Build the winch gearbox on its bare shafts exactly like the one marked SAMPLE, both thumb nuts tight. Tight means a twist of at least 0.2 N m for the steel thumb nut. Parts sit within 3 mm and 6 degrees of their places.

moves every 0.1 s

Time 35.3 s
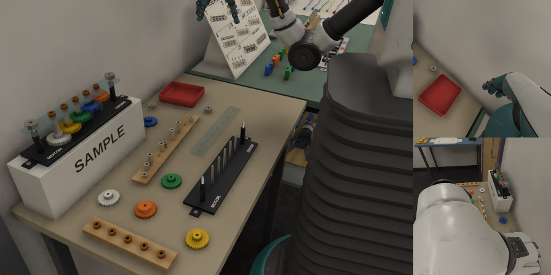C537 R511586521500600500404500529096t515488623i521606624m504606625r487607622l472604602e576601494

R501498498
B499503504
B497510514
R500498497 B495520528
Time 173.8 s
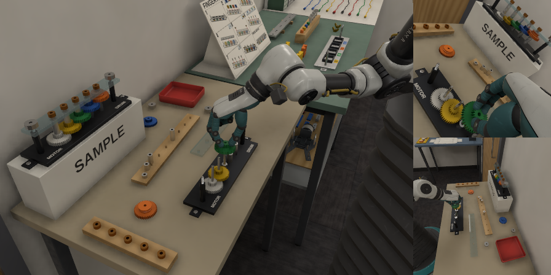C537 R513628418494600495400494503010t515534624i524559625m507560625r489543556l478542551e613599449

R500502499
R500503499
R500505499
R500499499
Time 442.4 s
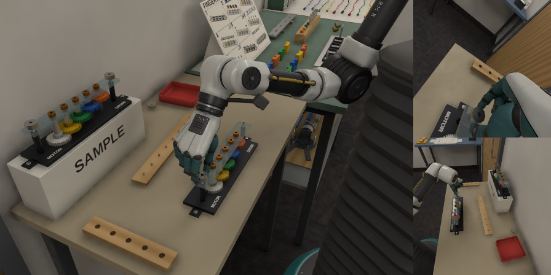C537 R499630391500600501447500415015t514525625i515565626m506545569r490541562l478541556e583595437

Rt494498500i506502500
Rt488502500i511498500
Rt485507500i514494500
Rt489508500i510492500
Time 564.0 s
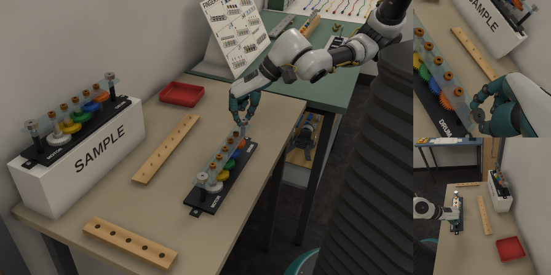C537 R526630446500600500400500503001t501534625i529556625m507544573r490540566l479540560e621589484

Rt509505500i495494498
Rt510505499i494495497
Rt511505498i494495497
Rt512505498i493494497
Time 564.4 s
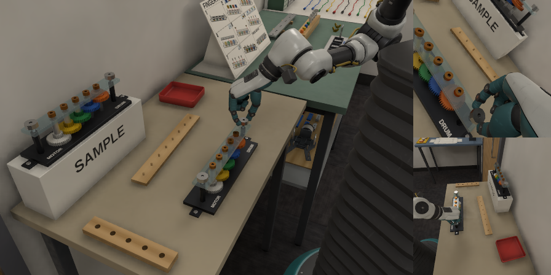C537 R526630446500600500400500503006t504531624i525560626m507544573r490540566l479540560e621589484

Rt512506498i493494497
Rt512508498i493492497
Rt510509497
Rt508510497i498491497
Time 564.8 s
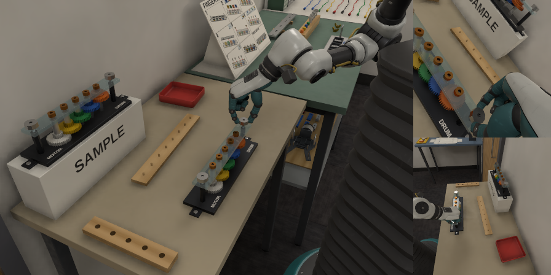C537 R526630446500600501400500503010t514528625i516563626m507544573r490540566l479540560e621589484

Rt503498500i498502500
Rt502495500i499505500
Rt500495500
Rt495497500i505503500
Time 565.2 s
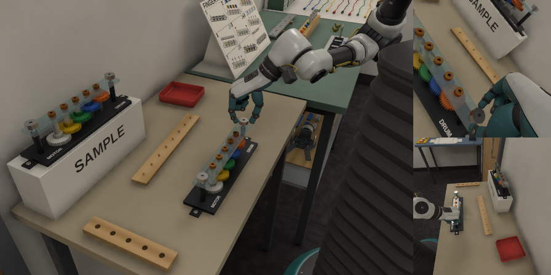C537 R526630446500600500400500503017t516523624i515567626m507544573r490540566l479540560e621589484

Rt487502500i511499500
Rt483506500i515494500
Rt487509500i512492500
Rt495509499i505491499
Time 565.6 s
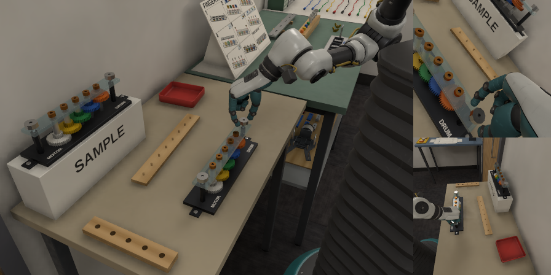C537 R526630446500600500400500503008t498529625i531561626m507544573r490540566l479540560e621589484

Rt504510499i497490498
Rt509511499i494489497
Rt509506500i495493498
Ri495494498
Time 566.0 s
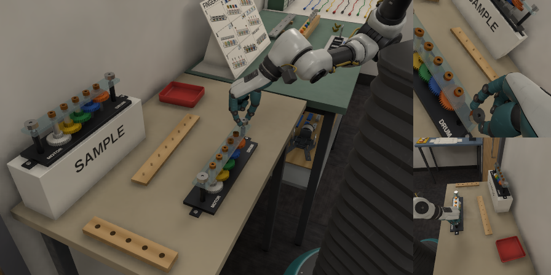C537 R526630446500600500400500503001t502534624i529556625m507544573r490540566l479540560e621589484

Rt509504500i495495498
Rt510504499i494495498
Rt511504498i493495497
Rt512505498i493494497
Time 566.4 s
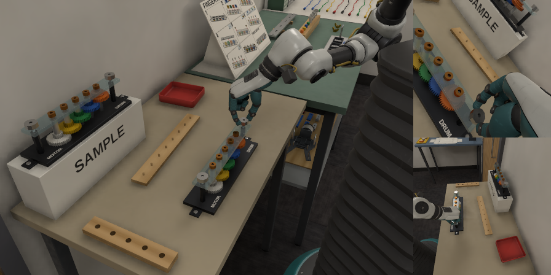C537 R526630446500600500400500503007t506530624i523560626m507544573r490540566l479540560e621589484

Rt512507498i494493497
Rt511509498i495492497
Rt510510498
Rt505499500i497501500
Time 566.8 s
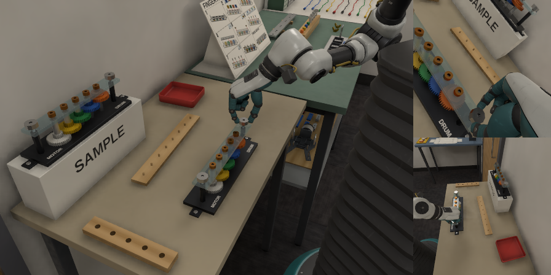C537 R526630446500600501400500503011t514527625i516563625m507544573r490540566l479540560e621589484

R500499498t504497500i499504500
Rt502495500i499505500
Rt498497500i503503500
Rt490500500i509500500
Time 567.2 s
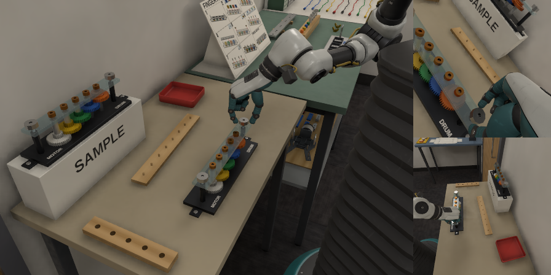C537 R526630446500600500400500503017t515523625i517567626m507544573r490540566l479540560e621589484

Rt484505500i514495500
Rt484508500i514493500
Rt492509499i508492499
Rt501510499i500491499
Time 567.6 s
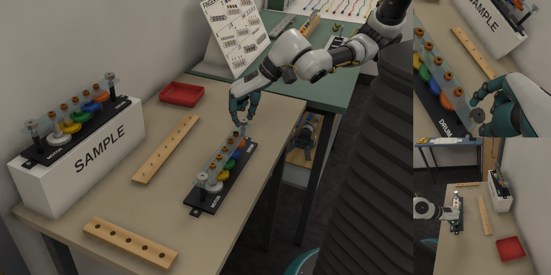C537 R526630446500600500400500503008t498529625i532561626m507544573r490540566l479540560e621589484

Rt508511499i495489498
Rt508509499i493490498
Rt509505500i495494498
Rt509504500i495495498
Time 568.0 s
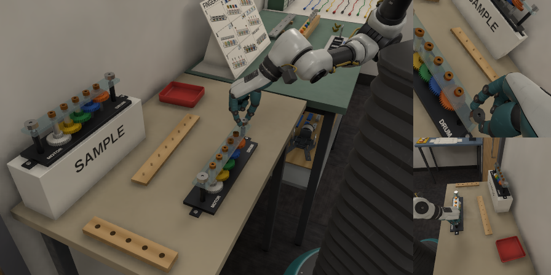C537 R526630446500600500400500503001t501534624i528557626m507544573r490540566l479540560e621589484

Rt510504499i495495497
Rt511505499i494495497
Rt511505498i493495497
Rt512506498i493494497
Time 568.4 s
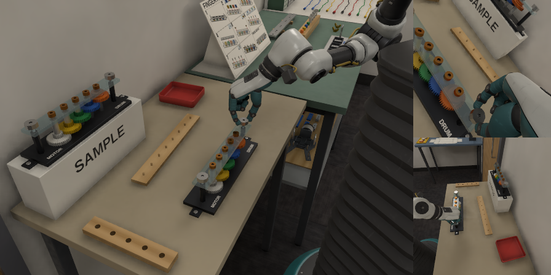C537 R526630446500600500400500503008t507530625i522561626m507544573r490540566l479540560e621589484

Rt511507497i493493497
Rt510509497
hold
Rt503497500i499503500
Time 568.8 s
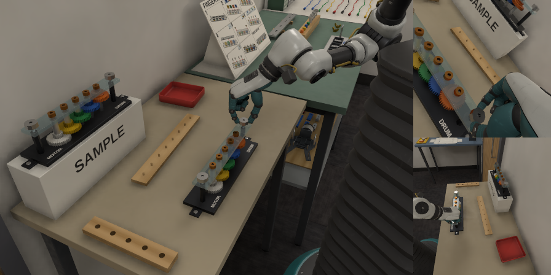C537 R526630446500600501400500503010t515528624i515563625m507544573r490540566l479540560e621589484

Rt502495500i499505500
Rt500495500i501505500
Rt493498500i506502500
Rt486503500i513498500
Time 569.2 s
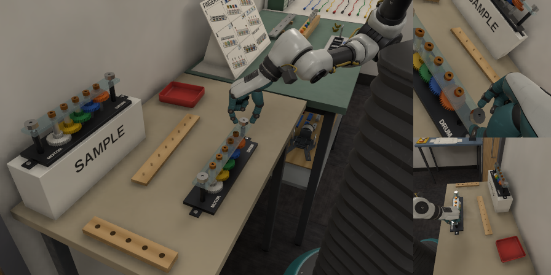C537 R526630446500600500400500503017t512523624i519567625m507544573r490540566l479540560e621589484

Rt483507500i515493500
Rt488509500i511492500
Rt497509500i503491499
Rt505510499i496490498
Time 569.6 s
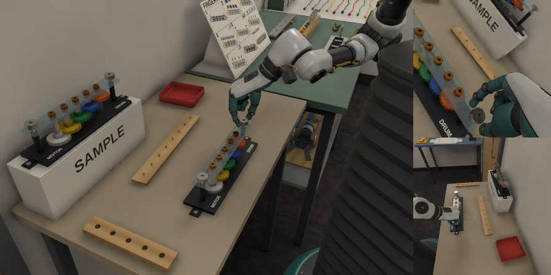C537 R526630446500600500400500503003t499532624i531558625m507544573r490540566l479540560e621589484

Rt509510499i493489497
Rt509506500i495493498
Rt509505500i495494498
Rt510504500i495495498
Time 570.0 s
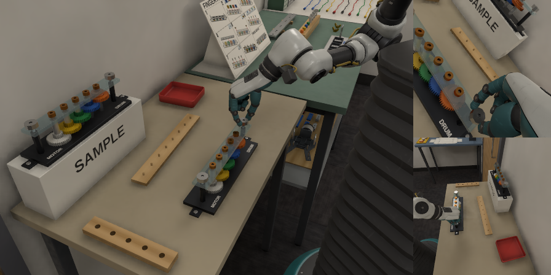C537 R526630446500600500400500503003t502533625i528557625m507544573r490540566l479540560e621589484

Rt511505499i494495498
Rt511505498i493495497
Rt512506498i493494497
Rt511508498i493493497
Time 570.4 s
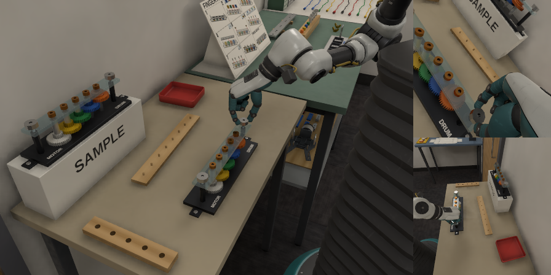C537 R526630446500600500400500503009t509528625i521562626m507544573r490540566l479540560e621589484

Rt510509497i495492497
Rt509510497
Rt504499499i498502500
R500499498t502495500i498505500
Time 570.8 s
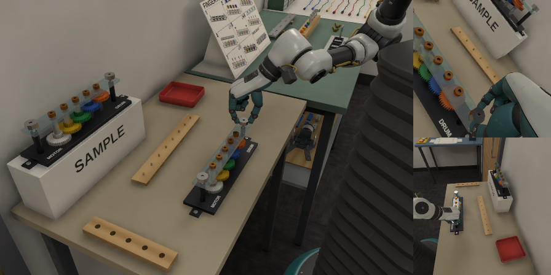C537 R526630446500600500400500503012t515527624i516564626m507544573r490540566l479540560e621589484

Rt501495500i499505500
Rt496497500i504503500
Rt489501500i511499500
Rt484505500i515495500
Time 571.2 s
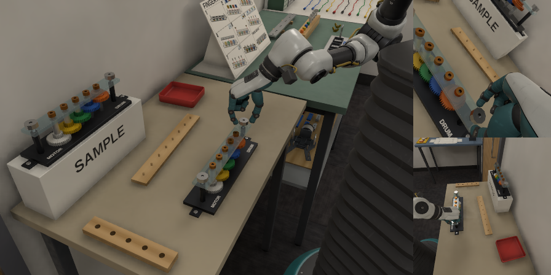C537 R526630446500600500400500503016t509524624i522567626m507544573r490540566l479540560e621589484

Rt485508500i513492500
Rt493509500i506492500
Rt502510500i498490499
Rt508511499i494489497
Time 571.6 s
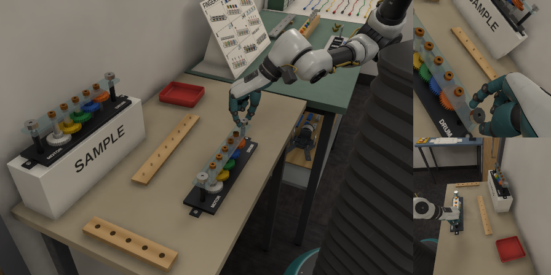C537 R526630446500600500400500503002t500533625i530557626m507544573r490540566l479540560e621589484

Rt509507500i494492498
Rt508505500
Rt509504499i495494497
Rt510504499i495495497
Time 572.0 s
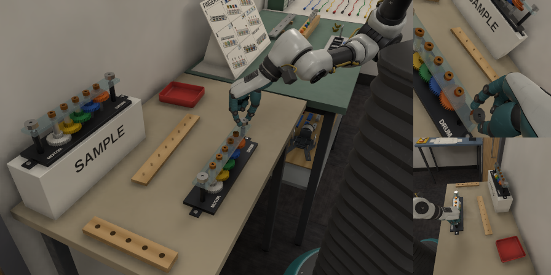C537 R526630446500600500400500503003t502533624i527558626m507544573r490540566l479540560e621589484

Rt511505499i493495497
Rt512505498i493494497
Rt512507498i493494497
Rt511508497i494492497
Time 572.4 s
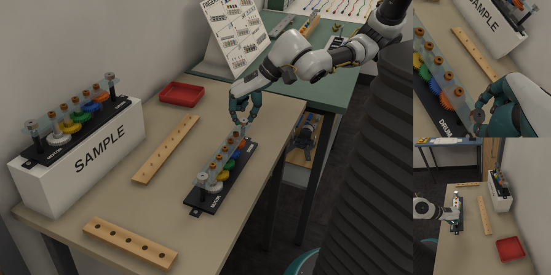C537 R526630446500600501400500503010t510528625i520562626m507544573r490540566l479540560e621589484

Rt510509497
Rt506499500i497501500
Rt504497500i499503500
Rt502495500i499505500
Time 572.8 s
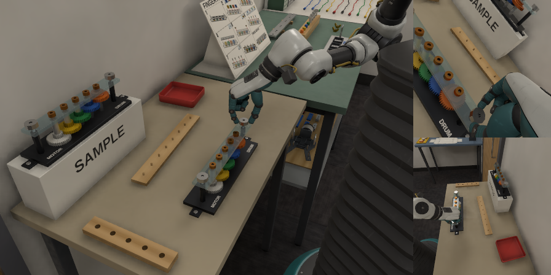C537 R526630446500600500400500503014t516525625i515565626m507544573r490540566l479540560e621589484

Rt498497500i501503500
Rt491499500i507501500
Rt485504500i513496500
Rt484508500i515493500
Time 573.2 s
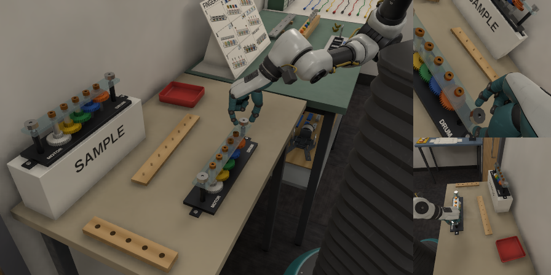C537 R526630446500600500400500503015t505525625i525565626m507544573r490540566l479540560e621589484

Rt490509500i510492500
Rt499510500i502491499
Rt506510499i495490497
Rt509510499i493489497
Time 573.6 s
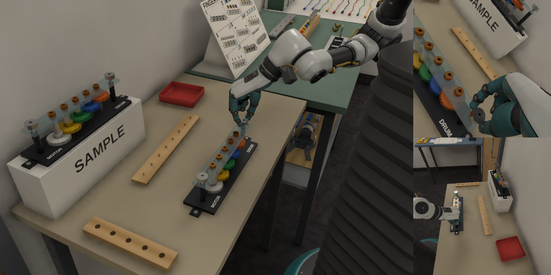C537 R526630446500600500400500503000t501534625i529556625m507544573r490540566l479540560e621589484

Rt509505500i495494498
Rt509504500
Rt510504499i495495497
Rt510504498i494495497
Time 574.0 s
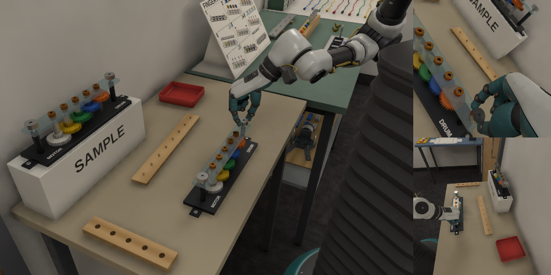C537 R526630446500600500400500503004t503532625i527558625m507544573r490540566l479540560e621589484

Rt511505498i493495497
Rt512506498i493494497
Rt511507498i493493497
Rt511509498
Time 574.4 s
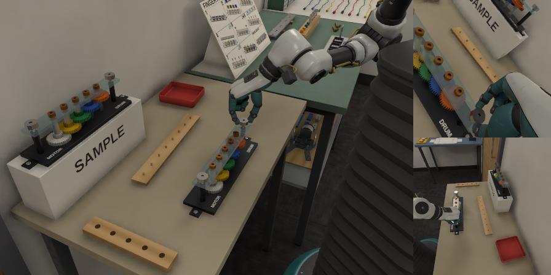C537 R526630446500600500400500503010t511528624i518562625m507544573r490540566l479540560e621589484

Ri498491498
Rt504498500i498502501
Rt503495499i499505500
Rt500495500
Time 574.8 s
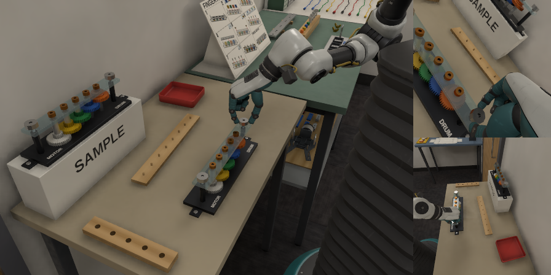C537 R526630446500600500400500503015t516525624i515565626m507544573r490540566l479540560e621589484

Rt494497500i505503500
Rt487502500i512499500
Rt483507500i515494500
Rt487509500i512492500
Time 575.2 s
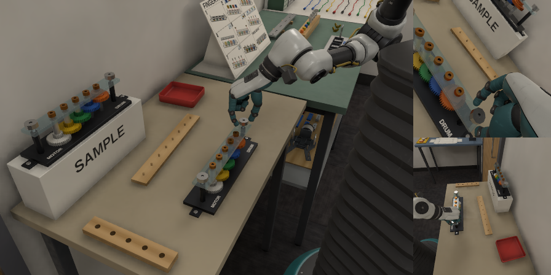C537 R526630446500600500400500503012t502526625i529564626m507544573r490540566l479540560e621589484

Rt495509500i504491499
Rt504510499i497490498
Rt509511499i494489497
Rt510506500i495493498
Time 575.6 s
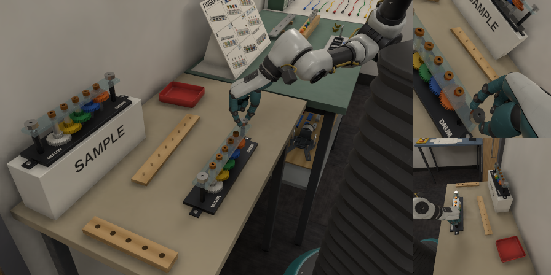C537 R526630446500600500400500503000t501534624i529556625m507544573r490540566l479540560e621589484

Ri495494498
Rt509504500
Rt510504499i494495498
Rt511505498i493495497
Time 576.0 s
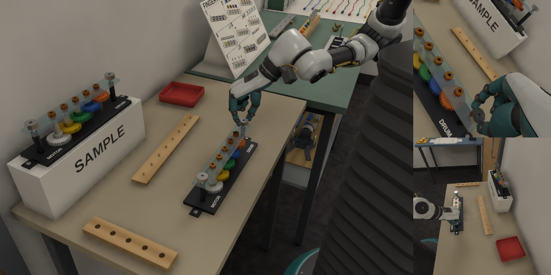C537 R526630446500600500400500503005t504531625i526559626m507544573r490540566l479540560e621589484

Rt512505498i493494497
Rt511507498i493493497
Rt510508497i494492497
Rt509509497
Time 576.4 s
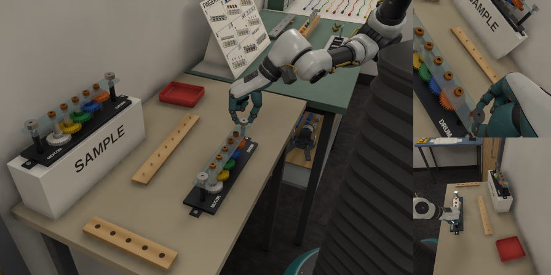C537 R526630446500600500400500503010t513528624i516562626m507544573r490540566l479540560e621589484

Rt505499500i498501500
Rt502496500i499504500
R500499498t501495500i499505500
Rt497496500i503504500
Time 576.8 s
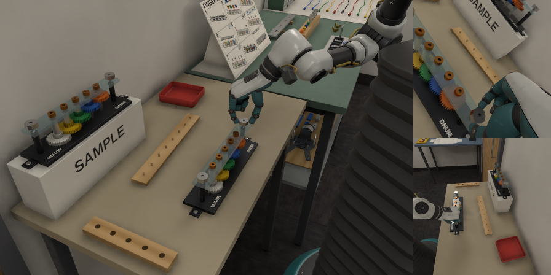C537 R526630446500600500400500503016t516524624i515566626m507544573r490540566l479540560e621589484

Rt490499500i509501500
Rt485505500i515496500
Rt484508500i514492500
Rt492509500i508491500
